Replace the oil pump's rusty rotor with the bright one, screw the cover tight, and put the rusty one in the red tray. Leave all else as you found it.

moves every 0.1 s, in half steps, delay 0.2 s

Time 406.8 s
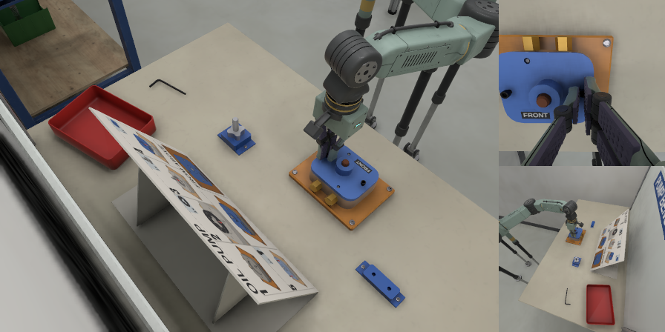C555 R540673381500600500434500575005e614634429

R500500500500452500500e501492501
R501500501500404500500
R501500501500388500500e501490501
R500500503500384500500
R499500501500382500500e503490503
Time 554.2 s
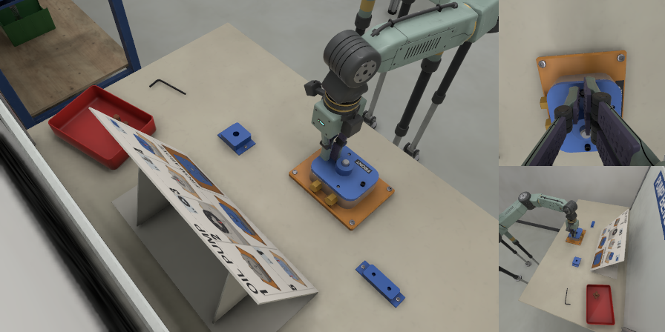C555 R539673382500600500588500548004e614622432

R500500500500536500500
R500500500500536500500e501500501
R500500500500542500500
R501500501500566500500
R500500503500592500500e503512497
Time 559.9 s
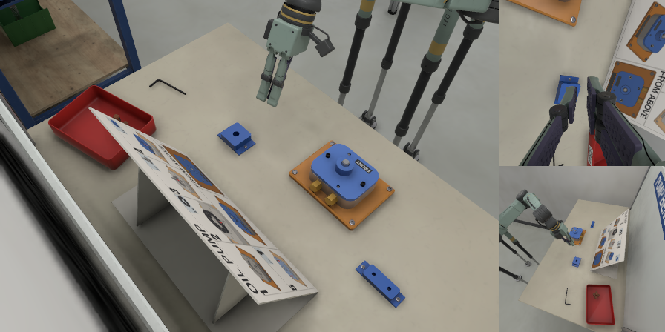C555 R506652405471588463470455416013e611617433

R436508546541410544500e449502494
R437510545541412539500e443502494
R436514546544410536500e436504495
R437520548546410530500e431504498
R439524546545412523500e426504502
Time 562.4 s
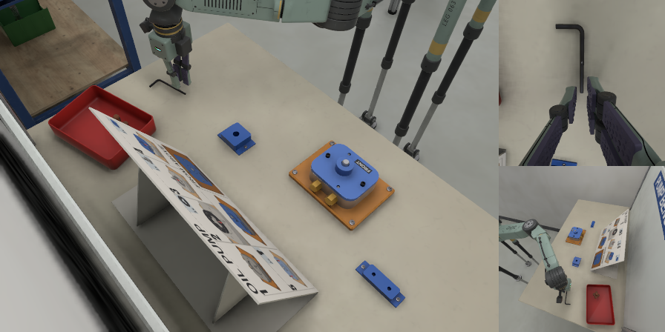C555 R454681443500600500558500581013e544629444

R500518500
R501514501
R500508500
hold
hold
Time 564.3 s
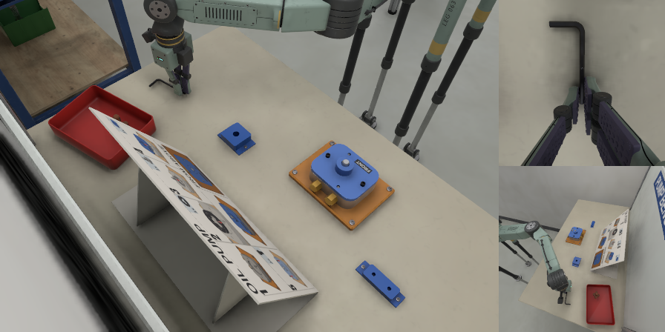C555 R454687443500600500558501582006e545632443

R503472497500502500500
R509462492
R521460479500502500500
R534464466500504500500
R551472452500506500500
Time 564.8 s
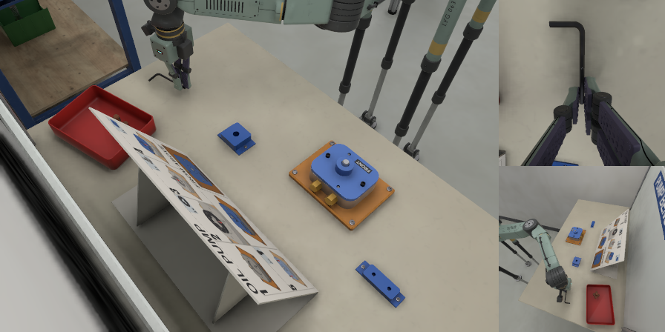C555 R457679440500600499559501581006e547628443

R561478443500508500500e558486471
R567484437501510499500e562488472
R570488434501510499500e564492474
R568492436500510500500e562500475
R568492433500510500500e561500479
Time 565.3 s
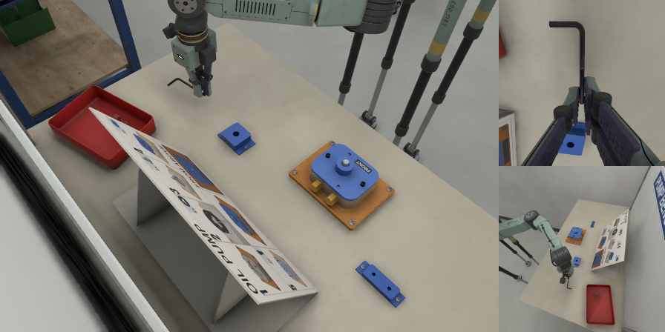C555 R473674425499600500565501576006e562624435

R568496436501508499500e557500484
R570500434501508499500e558502485
R570504434500510500500e555504485
R566508436500510500500e551506489
R558512443499508499500
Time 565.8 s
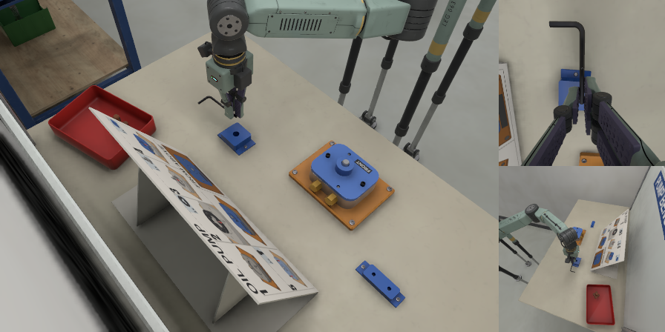C555 R492673407499600500572501570006e579625430

R547516457499506499500
R530520473
R514524486
R504526496
R501522499
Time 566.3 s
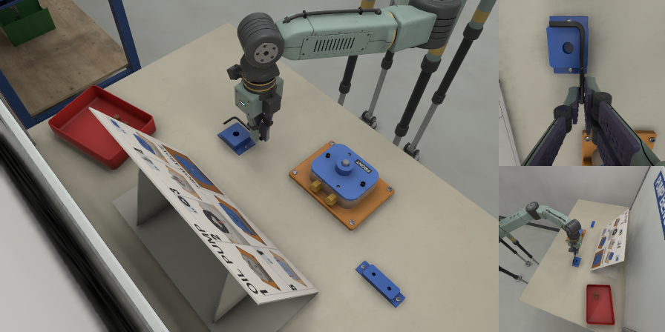C555 R503678396499600500575501566006e587628428

R500516500500500500500
R500512500
hold
hold
R500500500
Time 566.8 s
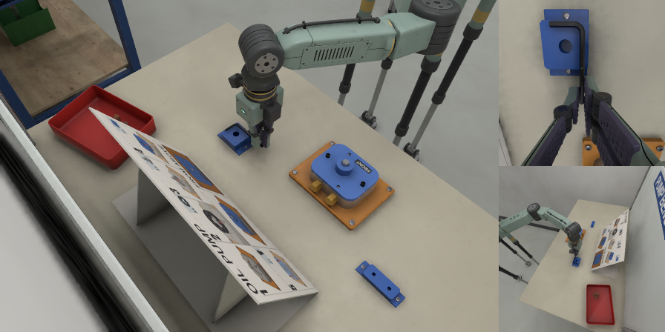C555 R503682396499600500575501566006e588631428

hold
R500500500500500500510
R500500500
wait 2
R500500500499500501500
R500502500491500511500
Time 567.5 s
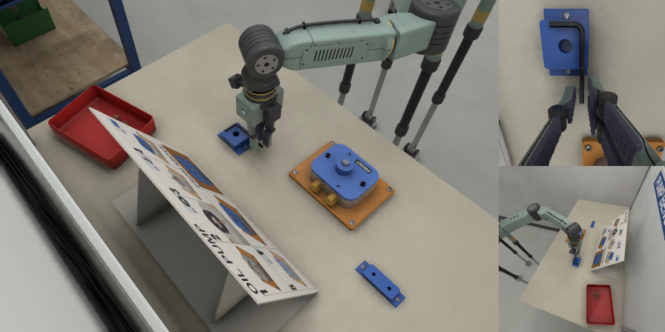C555 R503682396499600499575501566016e588631428

R503506500481500521500e562498498
R503510500467500538500
R504508501457500548500
R504504504466500542500
R500502506477502528500e565520509
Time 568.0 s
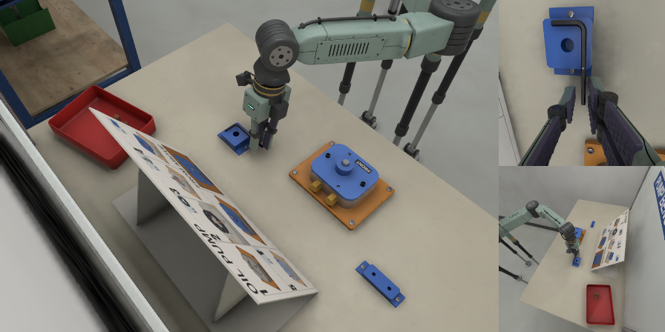C555 R504684396479596480572529563016e608633428

R499504501489502514500
R500502500497500506484
hold
hold
hold
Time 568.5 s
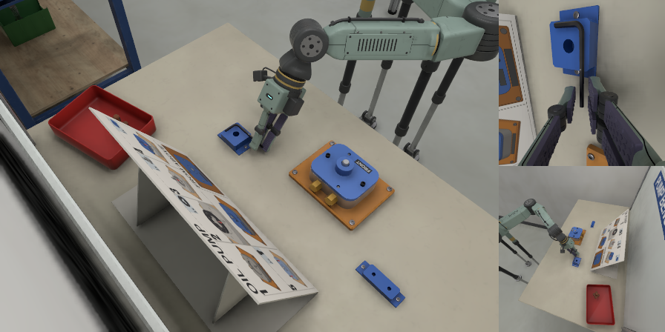C555 R504684397462586467565551557014e617636429

hold
hold
hold
hold
R500490500
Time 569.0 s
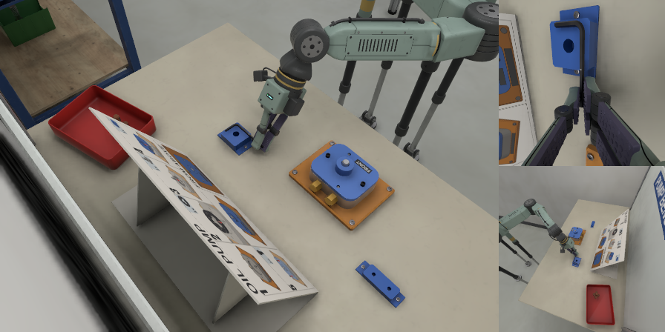C555 R504684397462586467565550557004e617636429

R500478500
R501460499499502499500e499472504
R504444496497504494500
R511434486493508484500
R520432475489514474500
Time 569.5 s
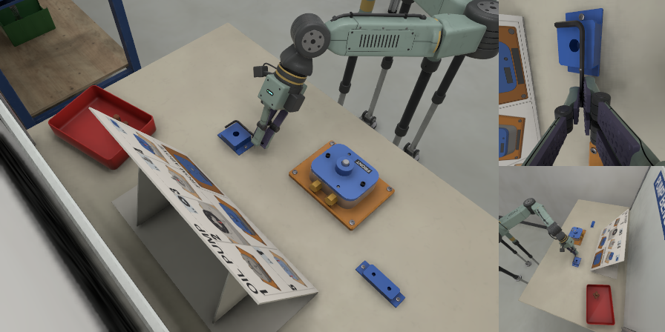C555 R504678397462586467566550556004e616631430

R529432463486522463500
R534432455483526455500
R539438448482530448500e450456507
R543446444484534440500e445464507
R547458440486536435500e443460511
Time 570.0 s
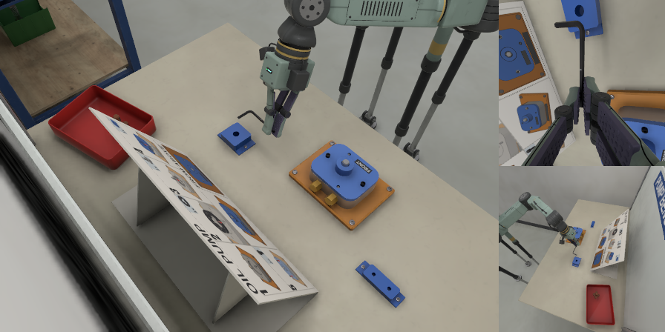C555 R511659388484591461588532537004e607617432

R551468435489538429500e440460514
R556478431494538425500e436470512
R554490430496538422500e438486508
R554504430502536422500e441498505
R553518434506532424500e445512501
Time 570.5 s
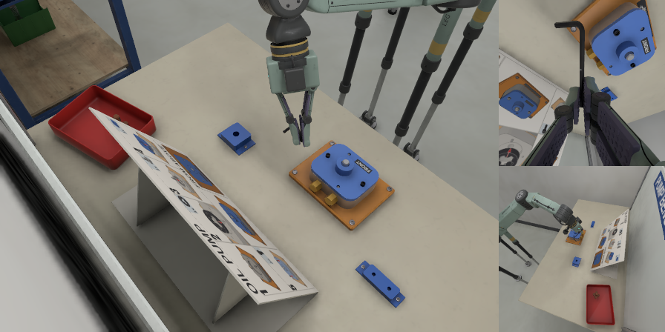C555 R525650370525584452596472501004e591609435

R549532438508530428500e451524495
R544544442510524434500e455532494
R539550451512518444500
R530548462510514453500
R519540476506510472500
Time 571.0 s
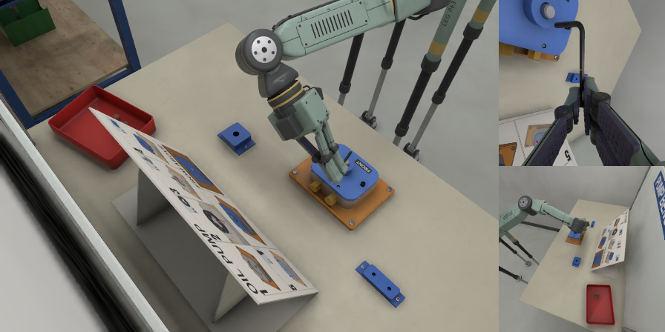C555 R539657354560560447556421474004e577616434

R507530490502506487500
R503520497500502497500
R501516499
R499512499
hold
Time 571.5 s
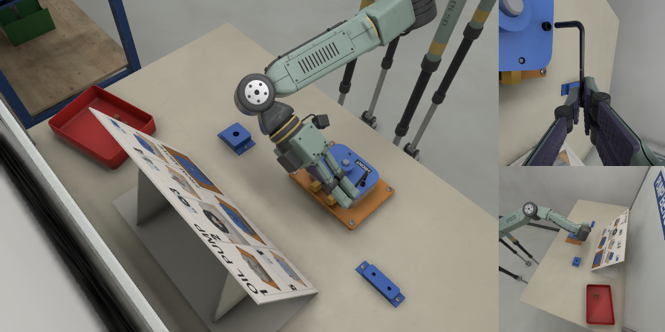C555 R542665350567550446539414468004e575621432

hold
hold
R501502501
R501504501499500499500
R501506501
R500508500
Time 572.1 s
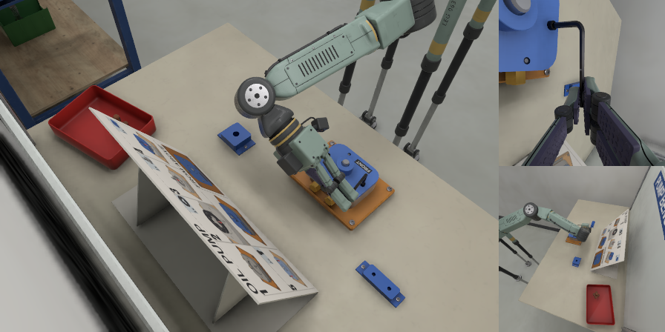C555 R542667350567550445539414468004e575621432

R500506500
R500506500
hold
hold
R501500501
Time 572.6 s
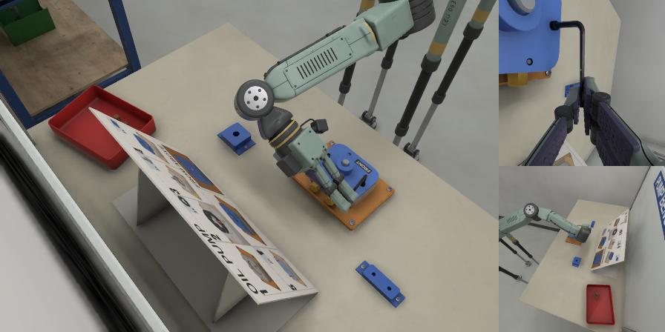C555 R542668350568550446538413468004e575622432

R501496501
R503494500
R500494500
R500496500
hold
hold
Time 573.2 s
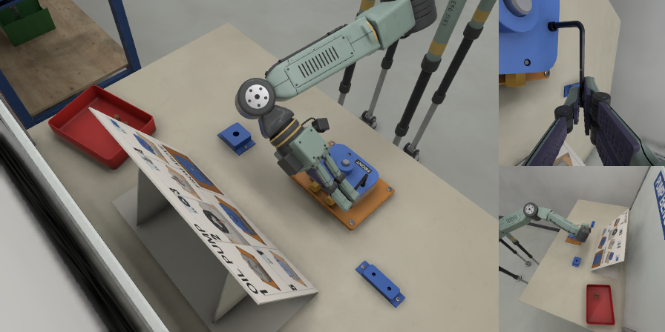C555 R542667350567550445539413469004e575622432

R500500497
R500502497
R501506499
R500508500
R500506500
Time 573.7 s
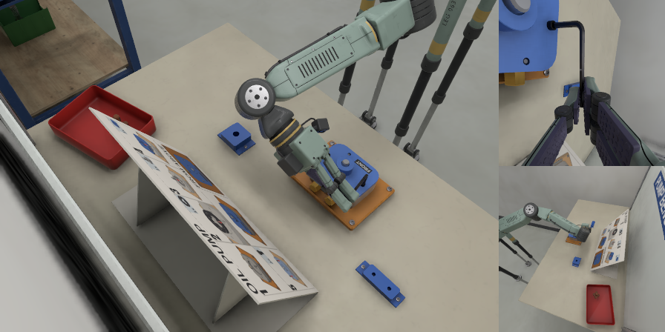C555 R542667349567550445539413469004e575622432

R500508500
R500508500
hold
hold
R506506494499488501500
R511504489499478501500
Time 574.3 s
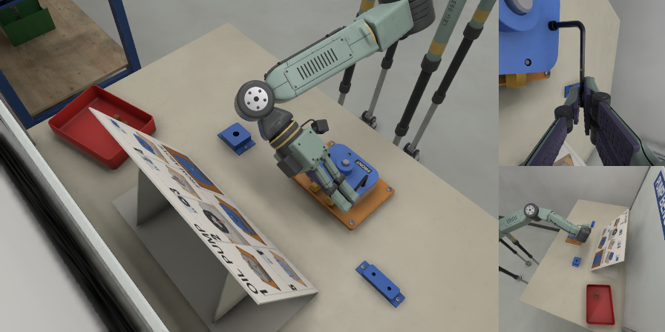C555 R542668349568549446538413468004e575623432

R513504487499474501500
R513504490497476503500
R503504497497496503500
R490504504499518501500e537470495
R486504508497526503500e554456495
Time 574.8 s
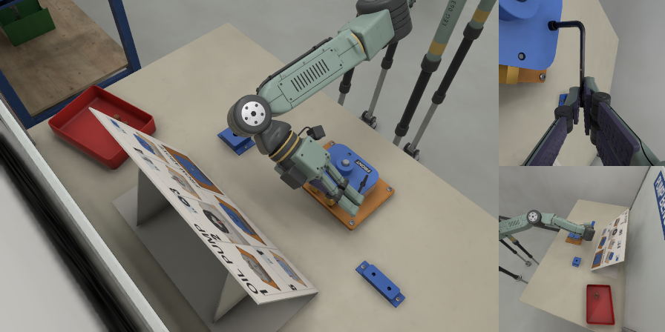C555 R545668347576550459543413475004e565630433

R486504511499526501500
R486506514500526503500
R486506514500528503500
R487504513500528503500
R489504511500522503500
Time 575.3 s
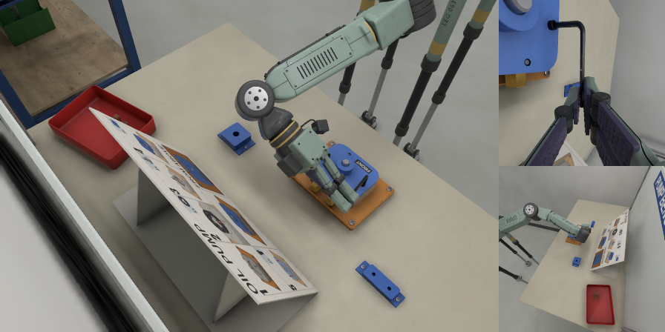C555 R541668350564549441535413466004e579619432

R499504501500504503500
R506504492500484503500
R511506486500472503500
R510506487499474501500
R507504493499484501500
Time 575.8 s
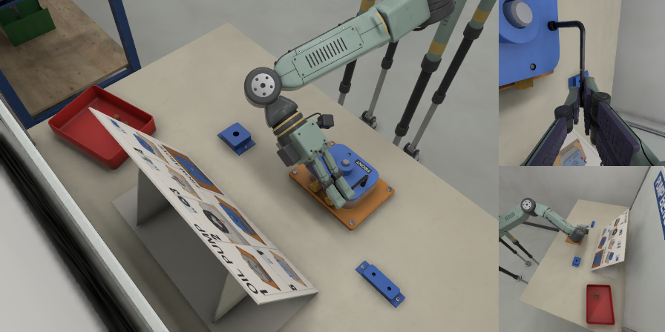C555 R541668351562550439535413465004e579620432

R503504497
hold
hold
R500500500e499494501
R500496500e500492503
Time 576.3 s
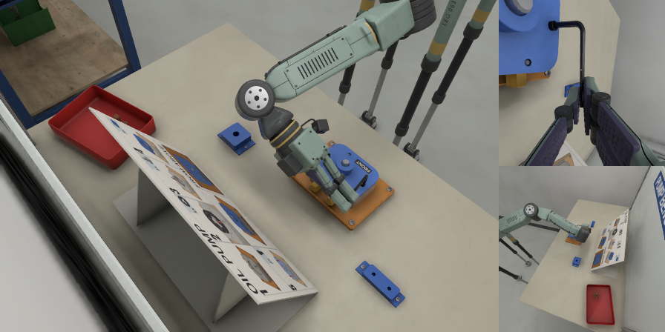C555 R542668350567549445538413468004e575622432

R500494500e499494501
R501494499
hold
hold
hold
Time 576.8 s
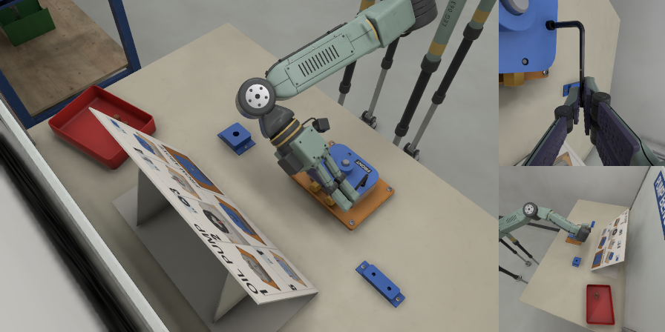C555 R542667349567550445539413469004e575621432

R500502500500498500500
R500506500
R500508500
R500506500
R500508500
R500508500
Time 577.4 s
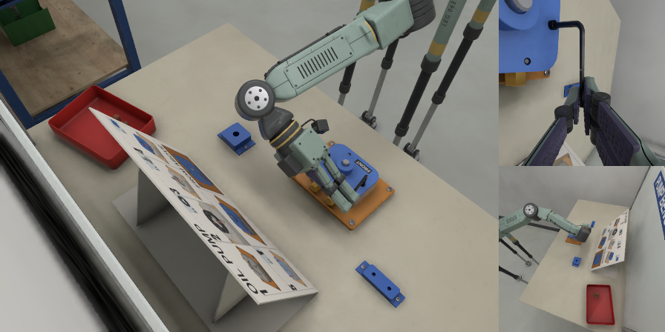C555 R542668349568550446539413469004e575622432

hold
hold
R497502503501508501500
R493502507501516501500
R490502513499524501500
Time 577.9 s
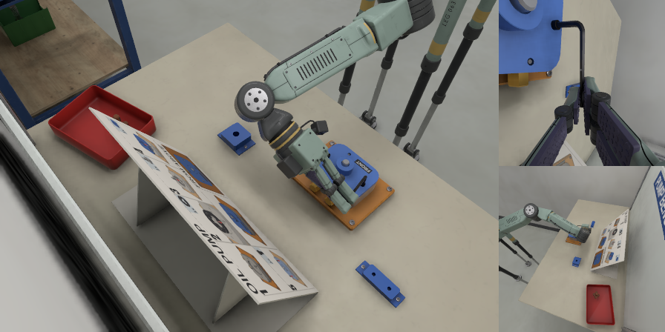C555 R542669350566550444538413467004e576621432

R487502515500532500500
R487502518501534501500
R489502520501534501500e564486499
R488504523500534500500e569500496
R491504523501534501500e568508495
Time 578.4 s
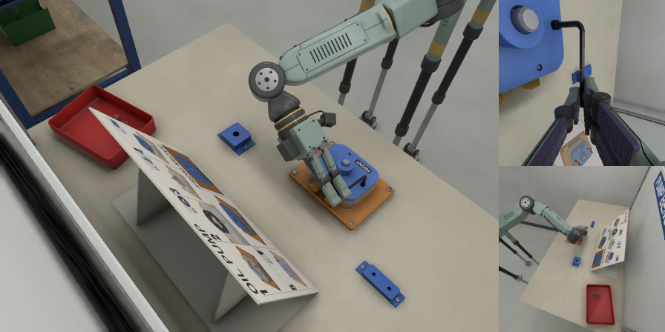C555 R538669354548550427527413458004e590615432

R493504524503534500500e571512498
R494504525503534500500e572516499
R496504527501534501500e574520501
R497502525501534501500e574522503
R500502525503534500500e569514511
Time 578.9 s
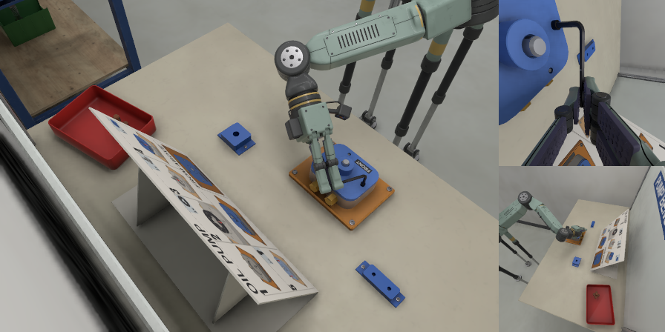C555 R536669360521549416512413452004e609618432

R501504527503534500500
R503504528501536499500e571514518
R505504528501534499500e573528518
R507502527503534500500e573522523
R508502528503534500500
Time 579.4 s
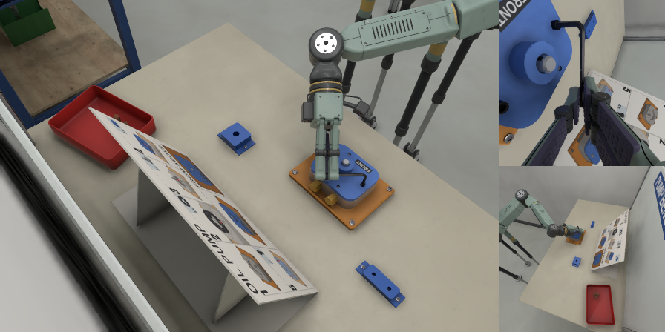C555 R536669367493549413496413451004e628622436

R511504528501534499500
R512504527501534499500
R514504526503532497500
R517504526503530497500
R517502523501526499500
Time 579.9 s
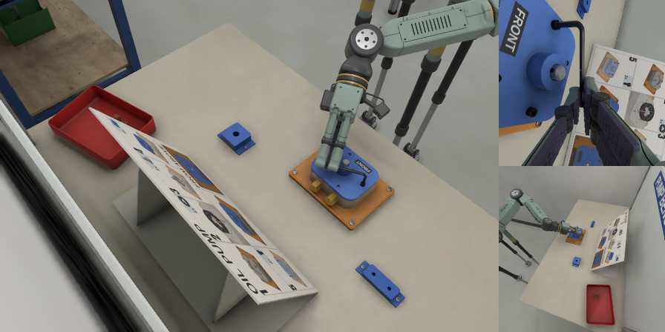C555 R538669373465549420480413455004e646625445

R514502517501518499500
R511502511501508499500
hold
hold
R499502496501484499500
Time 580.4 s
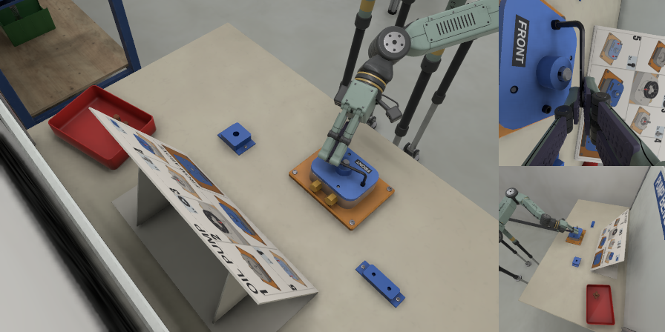C555 R540669376453549427473413459004e653625451

R492500486500472500500
R493500487500478500500e466498474
R497500494
hold
hold
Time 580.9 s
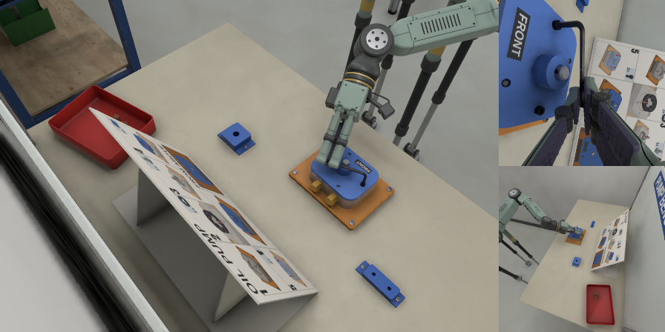C555 R538669374463549421479413455004e647625446

hold
R500496500
R500494500
R500492500
R500492500
R500494500
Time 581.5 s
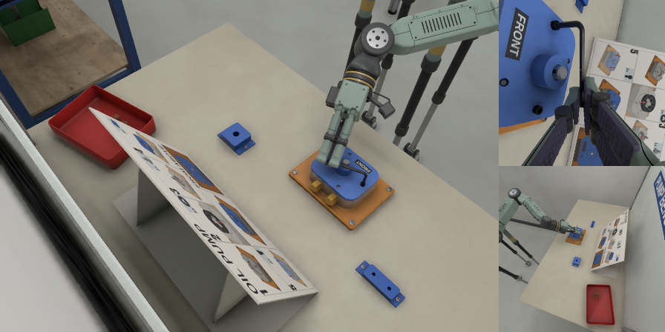C555 R538668374463550421479413455004e647624446

hold
hold
hold
R499486501
R496472504503498500500
R489468514508490500500
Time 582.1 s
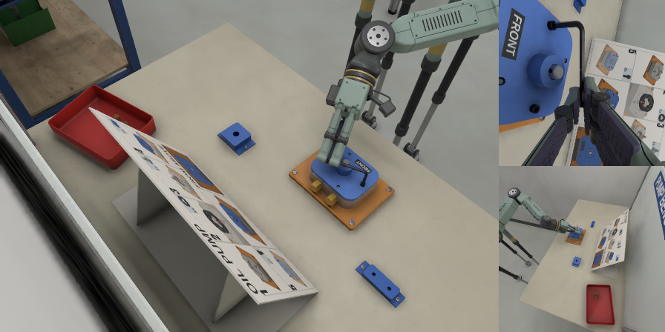C555 R538666374463549421479413455004e647623446

R477472528513480499500e456480478
R464480544517468497500e430490460
R456488555520458497500e401496448
R454492553521452496500e382500445
R459496543518448496500
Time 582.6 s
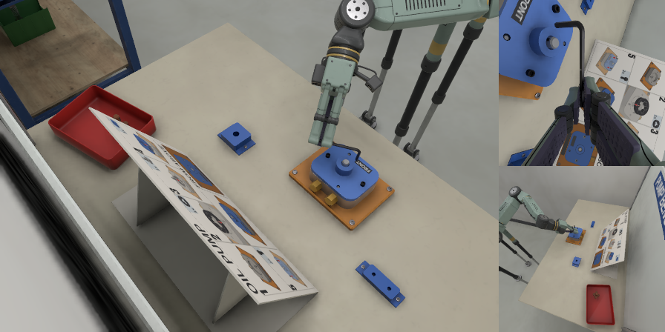C555 R531659383481560422491420441004e633619439

R467498529513446496500
R473498515509446494500
R482502498504446493500e387480493
R487504484500446492500e394484500
R497504466493448490500e407498502
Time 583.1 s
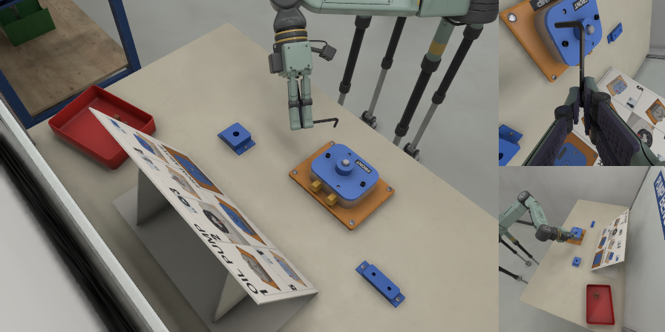C555 R523658389517569429516427433004e607617432

R505508451489450491500e411514501
R510512436485450490500e418524502
R515514429482454487500e419532504
R515514435482464487500e431530506
R513516451485474490500e446524508
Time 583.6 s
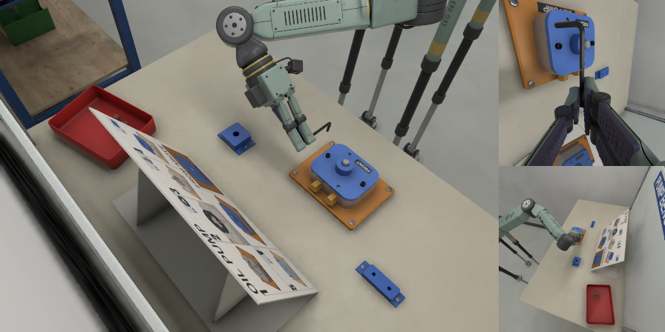C555 R524661375558558443539419457004e576619433

R509516469489486494500
R504518484493494499500
R501520493496500499500
R500516497e496498501
hold
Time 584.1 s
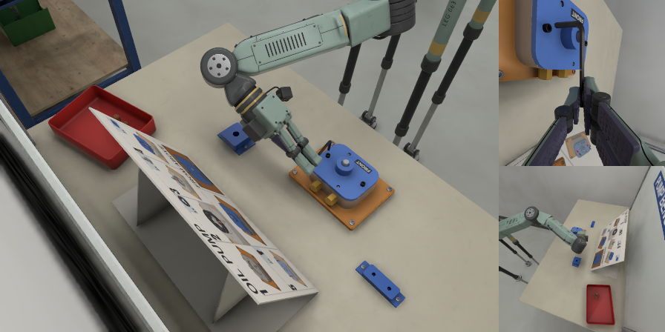C555 R527665368569550448540414470004e568624434

hold
hold
hold
R500504497
R500508497
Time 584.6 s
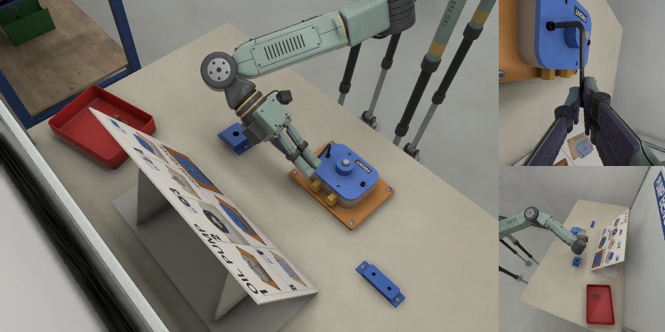C555 R526666367569550447539413470004e567624434

R500510500
R500508500
R500506500
R499506499
hold
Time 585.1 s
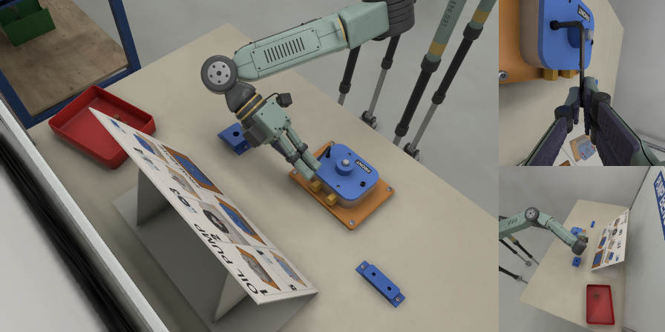C555 R526668367569550447539413469004e567625434

hold
R497502503500508503500
R493502507500516503500
R487500513499524501500
R486502517500530500500
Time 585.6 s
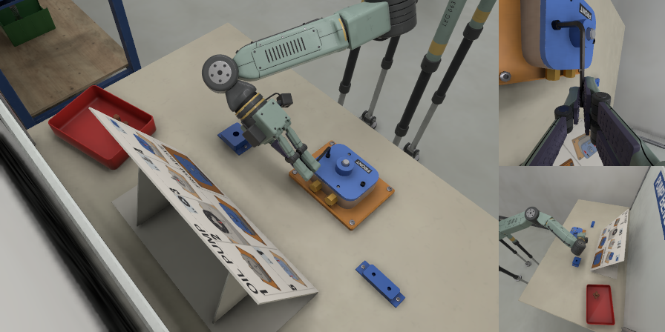C555 R526669368565550443538414467004e570624433

R484502521500534500500
R486502520501534501500e544472499
R487502521501534501500e544470502
R488502523501532501500
R490502524503534500500
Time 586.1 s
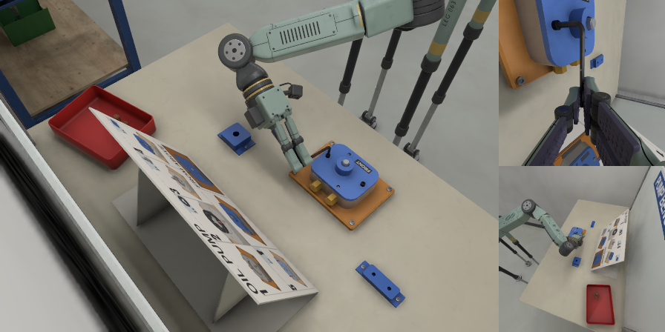C555 R522669373544550425525413457004e582617433

R493502527503534500500e554494498
R494502528501534501500e559512492
R496502527503534500500e561522491
R497502528503532500500e561522493
R500502528501532499500e561514499
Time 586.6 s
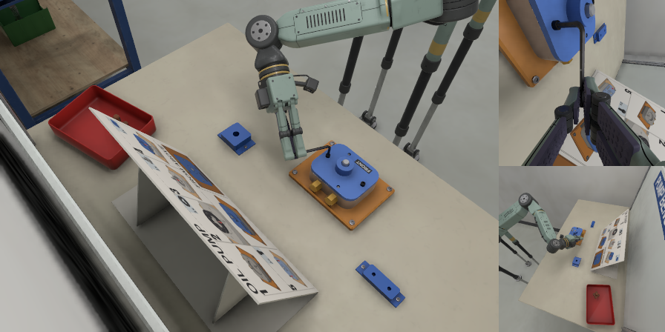C555 R520668379517550415510413451004e597616432

R501504530501532499500e562518501
R504502530503534500500e568524503
R507502530503532500500e569520508
R508502528501532499500e568508515
R511504528501532499500e568502520
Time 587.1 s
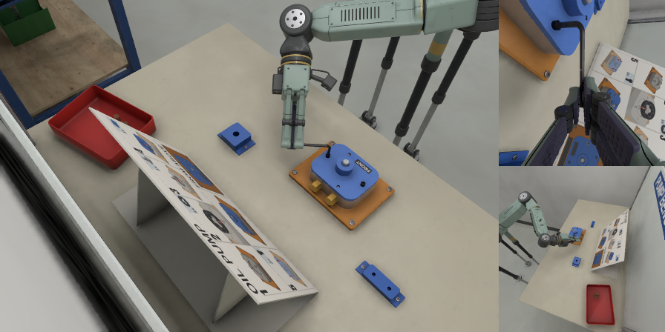C555 R521668386488549414494413451004e616621433

R512504530501532499500
R514504528503532497500
R515504527503530497500
R517502523503524497500
R515502519503518497500
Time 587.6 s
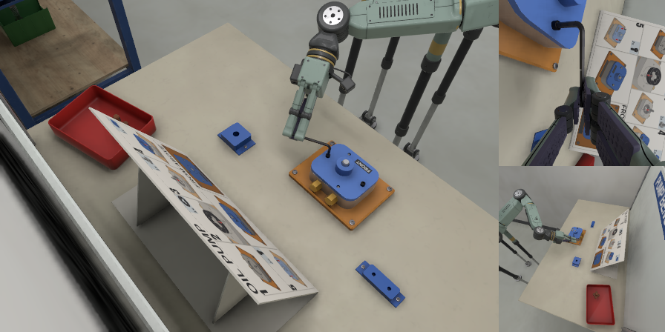C555 R523668392461549422478413456004e636623439

R510502513501508499500
hold
hold
R499502496501484499500
R492502486501474499500
